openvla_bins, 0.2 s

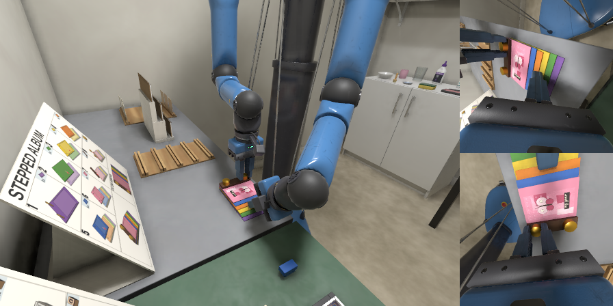R 45 65 719, -2 86 50, -87 23 -43, 22. L 67 139 632, -36 31 88, 33 92 -19, 0. Base. Camera 458, 2 -87 -50

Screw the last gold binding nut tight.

128 128 128 128 147 139 100 128 128 128 128 128 128 0 128 128 128
